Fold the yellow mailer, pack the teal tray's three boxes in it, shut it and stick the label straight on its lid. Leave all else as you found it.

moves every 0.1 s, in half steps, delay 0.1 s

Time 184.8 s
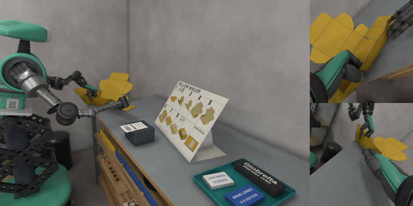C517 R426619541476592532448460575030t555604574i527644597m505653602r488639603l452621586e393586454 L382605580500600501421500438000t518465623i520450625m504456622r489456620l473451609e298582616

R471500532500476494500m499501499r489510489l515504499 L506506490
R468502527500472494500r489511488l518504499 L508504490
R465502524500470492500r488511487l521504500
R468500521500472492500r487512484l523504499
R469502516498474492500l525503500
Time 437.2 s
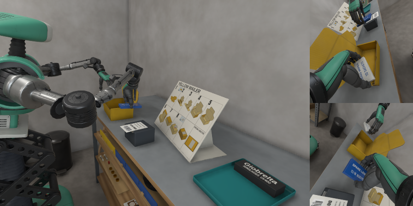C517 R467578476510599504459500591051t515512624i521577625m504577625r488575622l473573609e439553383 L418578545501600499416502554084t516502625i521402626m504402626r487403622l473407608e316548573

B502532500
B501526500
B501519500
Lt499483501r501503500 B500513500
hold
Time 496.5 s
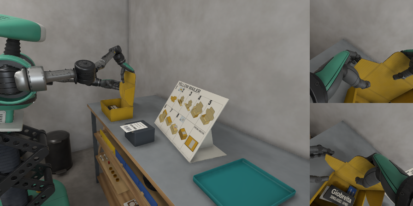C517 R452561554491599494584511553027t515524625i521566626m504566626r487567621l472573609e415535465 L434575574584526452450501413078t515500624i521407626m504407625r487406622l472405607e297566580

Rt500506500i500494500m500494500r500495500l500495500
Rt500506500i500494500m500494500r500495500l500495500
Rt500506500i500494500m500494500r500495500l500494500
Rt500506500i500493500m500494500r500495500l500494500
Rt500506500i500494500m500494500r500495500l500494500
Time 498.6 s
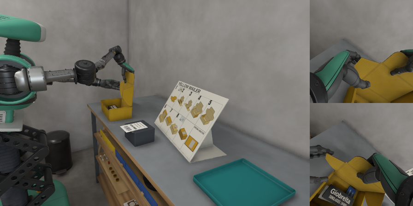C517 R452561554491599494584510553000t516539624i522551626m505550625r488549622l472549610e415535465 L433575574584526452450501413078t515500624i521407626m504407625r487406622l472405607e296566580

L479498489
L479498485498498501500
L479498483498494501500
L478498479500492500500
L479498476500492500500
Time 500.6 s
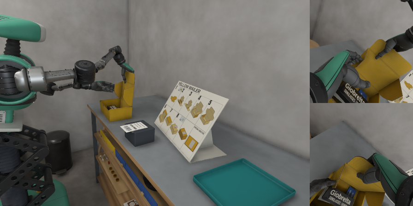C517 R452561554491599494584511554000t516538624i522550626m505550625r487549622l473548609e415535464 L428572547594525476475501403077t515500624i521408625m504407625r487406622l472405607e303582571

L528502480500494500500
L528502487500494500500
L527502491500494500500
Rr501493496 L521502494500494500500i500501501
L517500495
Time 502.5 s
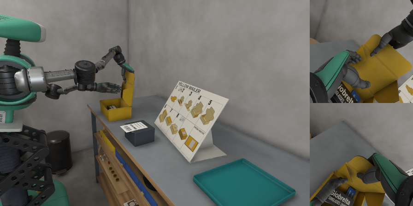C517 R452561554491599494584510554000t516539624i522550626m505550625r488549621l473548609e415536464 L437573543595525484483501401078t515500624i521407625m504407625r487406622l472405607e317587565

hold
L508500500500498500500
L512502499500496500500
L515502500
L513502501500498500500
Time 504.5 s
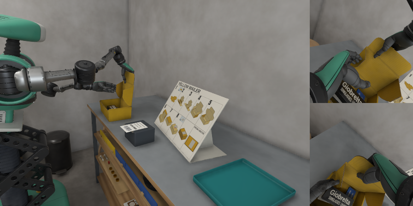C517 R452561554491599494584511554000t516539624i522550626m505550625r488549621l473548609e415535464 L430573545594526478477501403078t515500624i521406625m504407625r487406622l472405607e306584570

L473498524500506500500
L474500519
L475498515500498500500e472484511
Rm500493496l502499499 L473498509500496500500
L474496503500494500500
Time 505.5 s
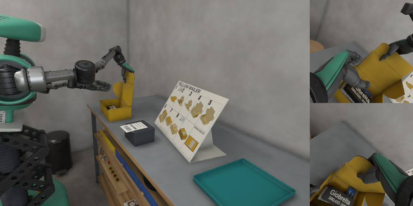C517 R452561554491599494584511554000t516539624i522550626m505550625r488549621l474549609e415535464 L417572549594526478477501403078t515500624i521406625m504407625r487406622l472405607e294580573

L500500500
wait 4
L500500500500498500500
Rt503530485i498482492m500494497r501494497l499500500 Lt500498500i500503500m500502500r500502500l500502501
R500500500t501512496i499493497m500498499r500498499 Lt500492500i500506500m500508500r500507500l500504502
R500498500t500499500i501500500m500501500r500501500l500501500 Lt500490500m500510500r500510500l500504502
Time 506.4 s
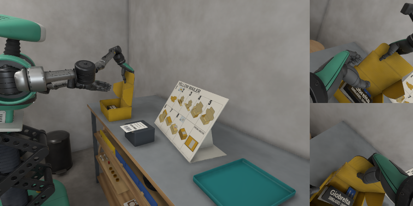C517 R452561554491599494584511554000t516539624i520551626m505550625r488549621l473549609e415535464 L417572549594526478477501403076t515499624i521408625m504408625r487407622l472406608e294580573

R500496500t500499500i501501500r500501500 Lt500496500i500506500m500505500r500504500l500504501
Rt500499500i500502500m500502500r500502500l501502500 Lt500496500i500506500m500503500r500504500l500506501
R500498500t500499500i500502500m500502500r500503500l500503500 Lt500493500m500502500l500504500
Rt500496499i500507500m500506500r500506500l499506500 Lt500499500i500502500r500501500l500497499
Rt500490499i500514500m500512500r500511500l499514501 Lt500496500i500503500m500502500r500501500l499497498
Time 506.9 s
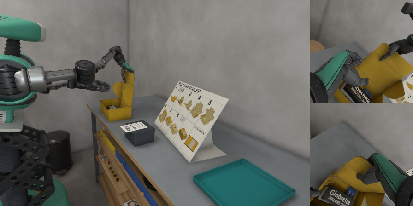C517 R452561554491599494584511554003t516535625i521554626m505553625r488552621l474552609e415535464 L417572549594526478477501403056t515488625i521417625m504417625r487416622l473418611e294580573

Rt500486500i500517500m500514500r500515500l498517501 Lt500502500i501500500m500500499
R499494498500502500500t499483500i500517499m500515500r500518500l500516501 Lm500499500
R497486495t499483500i500516499m500516500r500518500l500516500 Li500499500m500499500
R495478489502504499500t500483500i500516499m500518500r500519500l500521499 L500498494
R496474485501506498500t500482500i500517500m499520500r500516501l500520498 L500498484500498500500
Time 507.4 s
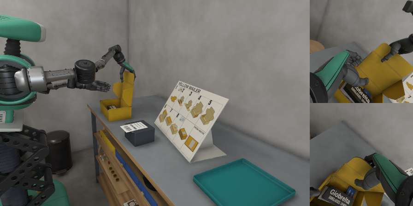C517 R452559553491599494584510553048t515514624i521578625m505575625r488576622l472576610e415535464 L417572549594526478477501403057t515489625i521417625m504417625r487416622l473417611e294580573

R495468481501508498500t500482500i500517500m499520500r500519500l500518496 L503496472500496500500
R490464478500508500500t500482499i499516500m500519500r500516500l500514495e509482485 L507496465500494500500e538520486
R486462477500508500500i499511500m500515500r500514499l500510495 L514494457498490501500
R483464475r500509500l500507496 L518494452498488501500
R484468477500502500500i500504499r500507500 L525492452500486500500
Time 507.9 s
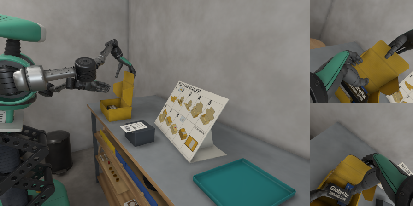C517 R449551548492600496588509547096t515489623i521603625m504604626r488602622l472600604e418532460 L420571541595526484483500401057t515489624i521417625m504417625r487417622l473417611e302585570

R486474479 L528492458499484498500
R490480484500502500500 L537490466499482498500e578516457
R493486487 L545488474501482498500
L549486483501480496500
R498498499 L548486487499480496500
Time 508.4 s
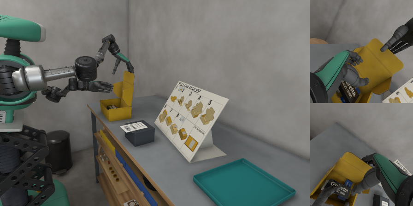C517 R447545544493600497589508546096t515488623i521606624m504606625r488607622l473601604e420530457 L429568532597524498498501400057t515489624i521417625m504417625r487417622l473417611e321591559

L550486493499484498500
L549486498500486500500
L549488506500488500500e549482475
L551486512499490498500
L546492517500494500500
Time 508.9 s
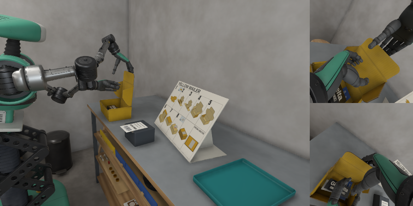C517 R447545544492600496588509546096t515488623i521606624m504606625r488607622l473601604e420530457 L442565533597523512512500401057t515489624i521417625m504417625r487417622l473417611e337589549

L536498520
L525502516
L517504510
L510502506
hold
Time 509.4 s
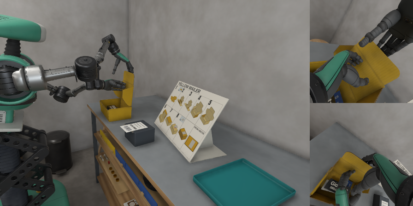C517 R447545544492600496588509546096t515488623i521606624m504606625r488607622l473601604e420530457 L450565537596523513514500401057t515489624i521417625m504417625r487417622l473417611e342587547

hold
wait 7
R498498499 L502500499
R495496497 L504500501
R493496496 L505500503e503492503
R493496496 L505500503
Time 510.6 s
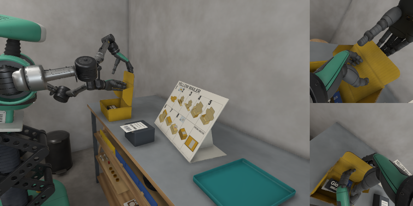C517 R446545543492600496588508546096t515488623i521606624m504606625r488607622l473601604e420530457 L451565537596523513514500401057t515489624i521417625m504417625r487417622l473417611e342586546

R490496494
R488496493
R485498491
R483498490e505492488 Li500499500
R481500490i500498501
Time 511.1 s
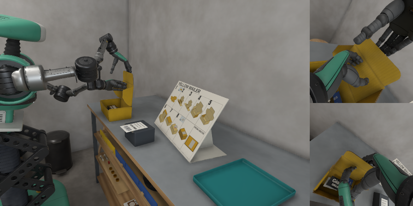C517 R443545542492600496588508546096t515488623i521607624m504606625r488607622l473601604e421531455 L451565537596523513514500401057t515489624i521418625m504417625r487417622l473417611e342585547

R480500489e508488483 L501500502500500500500i500498501
R481506490i500497501
R481506492e505492488 L502500501
R481506492i500496502 Li500496500
R483506492r500499500e505492486
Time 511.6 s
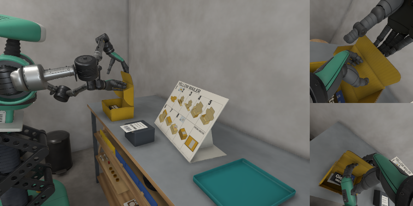C517 R439545539493600496589508546096t515488623i521607624m504608625r488608622l473601604e422529451 L451565537596523514514500401056t515489624i521419626m504417625r487417622l473417611e342586547

R486508493i501496502
R491506496m500497500
R493504498499500502500i500496501 Li501496500
Rm500496501
Ri500495502m500496501 Li502496500
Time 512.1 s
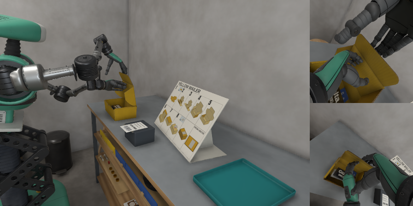C517 R436546538493600496589508546096t515488623i521607624m504608625r488608622l473602604e423528449 L451565537596523514514500401057t515489624i520418626m504417625r487417622l473417611e342586547

Rm500495501
Rr499499500 Li502496500
Rm500495501
Rm500495501 Li502496500
Ri500495501
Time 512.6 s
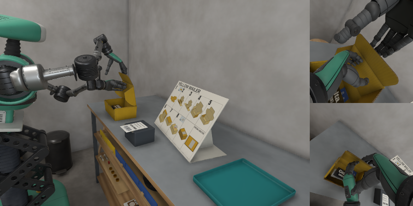C517 R436546538492600496588508546096t515488623i521606624m504607625r487607622l473602604e423528449 L451565537596523514514500401057t515489624i521418625m504417625r487417622l473417611e342586547

Li502496500
Rm500495501r501500500
hold
Li501496500
Ri499496501
Li501495500
R498502499498498501500i499495501 L503498503
R498502499498496501500i499494502 L505500503
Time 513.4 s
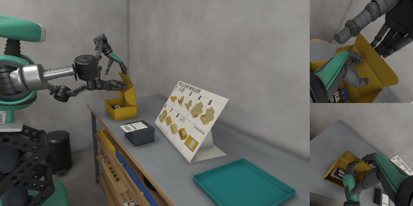C517 R436546538492600496588508546096t515488623i521605624m504606625r488607622l472602603e423528449 L451565537596523514514500401057t515489625i521417625m504417625r487417622l473417611e342586547

R497502497499496502500i499492503 L505502503
R497504495i500490503m500495502 L505502503
R493506496499498504500i500489503
R490506494497500505500m500496501
R490508494497500505500 Li500496501
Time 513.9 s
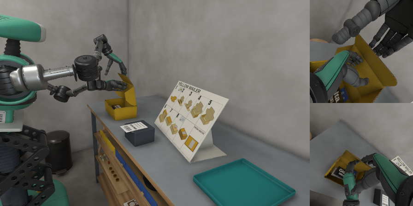C517 R436547538492600495587510548096t515488623i521603625m504605626r488607622l472602603e424528449 L451566537596523514514500401057t515489625i522417625m504417625r487417622l473417611e342586547

R490508494497500505500m500498500
R490510494498500507500i499492502m500499500
R491512496496500507500i499492502
R491512496m500499500
R493512496497500505500
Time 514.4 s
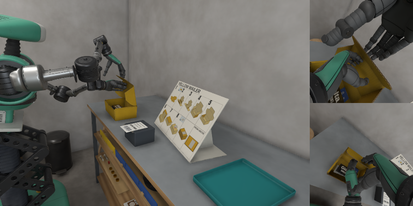C517 R433549536488599493587514548096t515488623i521601626m504605626r488607622l472603603e424530449 L451566537596523514514500401057t515489625i521417626m504417625r487417622l473417611e342586547

R493512498497500505500m500500499
R495512497496500507500
R496512499i500494501
R498510499497500505500 Li500496499
Ri500495501
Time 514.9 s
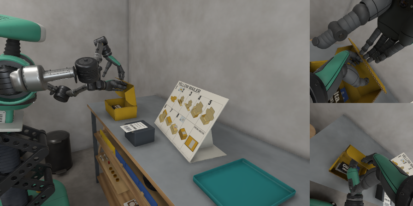C517 R432551536484598492586518547096t515488623i521600626m504606625r488607622l472603603e424531449 L452566537596523514514500401057t515489625i521417626m504417625r487417622l473417611e342586547

hold
Rm499500501
hold
hold
hold
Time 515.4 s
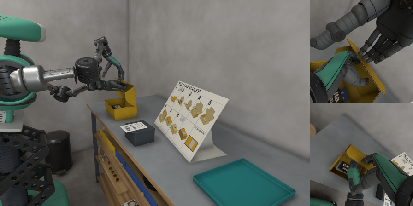C517 R432551535484598491586519547096t515488623i521599626m504606625r488607622l472603603e424531449 L452566537596523514514500401058t515489625i521417625m504417625r487417622l473417611e342586547

hold
Ri500497500 L493504498i500497501
Ri500498500 L483510492
Rm500501500 L471514485499502498500
Ri500498501 L461516479501504498500i500502500
L447516479500508500500i500503500e461518518
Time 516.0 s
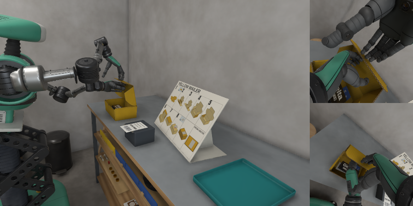C517 R432551535483598491586519547096t515488623i521596626m503606626r488607622l472603603e424531449 L449568536597522513513500401059t515489625i521413626m504417625r487417622l473417611e340588547

L435518482501512504500i500503500
R498504501i500501500 L424520493502516506500
R498506501500500500500i500502499 L420522509502520508500e415508555
R500506500499500498500i500503499 L428518525507524511500
R500508500499500498500i500503499 L439514536512528515500
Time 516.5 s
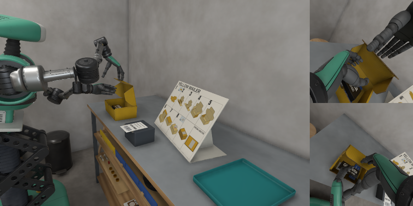C517 R432552535484598491586519547096t515488623i520595627m504607626r488607622l472603603e424531449 L431573532597525502502501400058t515489625i521417626m504417625r487417622l473417611e325592555

R500508500499500498500 L449512542513528517500
R499510498i501502500 L454510545513528517500e408446567
R499508498502500499500 L460508545515528517500
R502510499502500499500 L464504544514530515500
R502510499i501502499m500499500 L471506539514530515500
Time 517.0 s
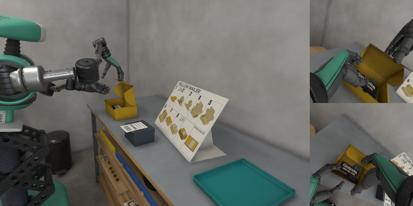C517 R431553535486599492587516548096t515488623i521598626m504607625r488607622l472603603e425532448 L417576542590540483476511403058t515489625i521417626m504417625r487417622l473417611e301582572

R500510500499500498500 L478508533516528512500
R500510500 L487508528519528508500
R500510500501500498500i500501500 L491508523521528503500
R500512500i499499501 L493508520521528501500
R499514498501500498500i499498501 L493508520520528499500
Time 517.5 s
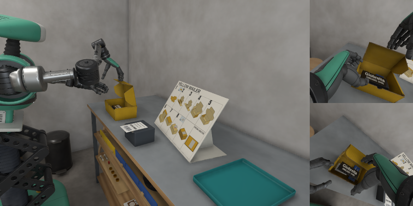C517 R431554535489599494587513548096t515488623i522599626m504606625r488607622l472603603e425533447 L412579549579552468451522416058t515489625i521417626m504417625r487417622l473417611e284567579

Ri499499500 L493508520522528498500
R500510500501500498500m501501500 L493510520522528498500
R500512500i500501499 L494508518522528498500
R500512500501500498500 L496508517520526499500
R500512500i500503499 L500508516521526501500
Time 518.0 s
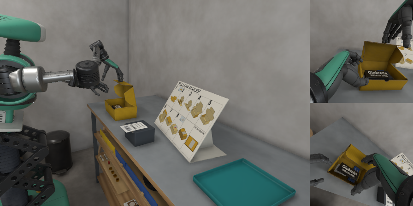C517 R431555535492600496587509548096t515488623i520598626m504605625r488607622l472603603e426534445 L410581553571558460434536434058t515489625i521417626m504417625r487417622l473417611e277559580

R500512500499500498500i500506499 L500508515521528501500
R502514501500500500500i500506499m500501500 L499506513520528499500
R502514501502500499500 L499508513520526499500
R500512500502500499500 L503506510518522499500
R500510500m500501501 L502504508516518498500
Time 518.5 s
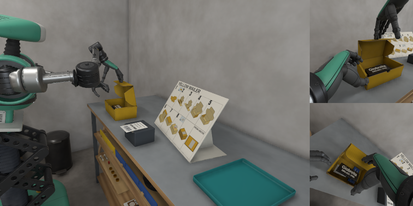C517 R431557535495600497588505548096t515488623i521605624m504606625r488607622l472603603e426535444 L409584557560566455420548463058t515489625i521417626m504417625r487417622l473417611e278550582

R502510499500500500500 L502504506514518498500
L502506508515520500500
L504506509519524501500e530450505
R502506501 L505510505523528500500
L505510503522528498500
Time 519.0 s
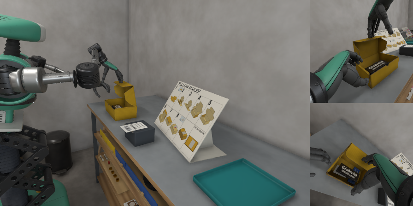C517 R430558535497600498588503548096t515488623i521605624m504607625r488607622l472603603e426535443 L409585559553572455416553485058t515489625i521417626m504417625r487417622l473417611e285537584

Rm500499501 L505510505518528497500
L508508506515530494500
L510510506514532492500
Rm500498500 L509512504514532492500
L509508504514532492500
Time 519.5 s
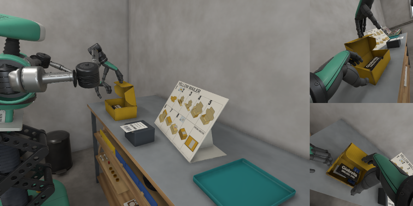C517 R431558535497600498588503548096t515488623i521605624m504607626r488607622l472603603e426535443 L410588560544577454419556517058t515489625i521417626m504417625r487417622l473417611e294533585

L510508506513530493500
L510508506512530491500
L512508505512532491500
L512510505514532492500
L514510507514530492500
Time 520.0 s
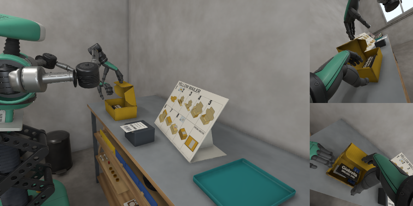C517 R431559535497600498588504548096t515488623i521605624m504606625r488607622l472603603e426535443 L412590562537580452432558545058t515489625i521417626m504417625r487417622l473417611e305534584

Rm501499500 L514510505513528493500
L514510505511526493500
L511508503509522494500
Rm500499501 L509506504507518494500
L507504502507514496500
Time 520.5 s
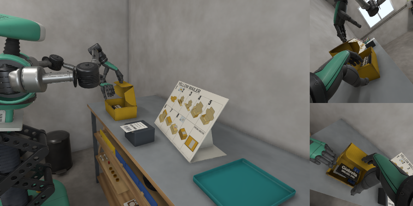C517 R431559535497600498588504548096t515488623i521605624m504606625r488607622l472603603e426535443 L415593563531583453449556565058t515489625i521417626m504417625r487417622l473417611e318536582

L505502503506510498500
L502502501504506499500
hold
hold
hold
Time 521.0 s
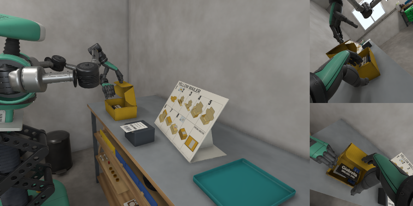C517 R431559535497600498588504548096t515488623i521605624m504606625r488607622l472603603e426535443 L416594563528584454457554572058t515489625i521417626m504417625r487417622l473417611e322537580

hold
L499504502
L497512503
L497516503
L497514503
L498508501
hold
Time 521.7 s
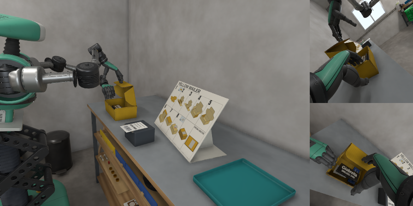C517 R431559535497600498588504548096t515488623i521605624m504606625r488607622l472603603e426535443 L416596564529584454457554572058t515489625i521417626m504417625r487417622l473417611e322538580

hold
hold
L500502500
L500508500
L502514499
L500516500m500501500
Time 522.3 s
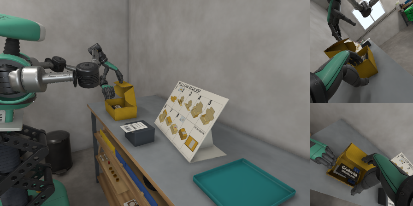C517 R431559535497600498588504548096t515488623i521605624m504606625r488607622l472603603e426535443 L415597564529584454457554572058t515489625i521417626m504416625r487417622l473417611e322539580

L500516500
L502516499m500503501
Rm500499500 Li500502499m500504501
L501516498i500503499m500505501
hold
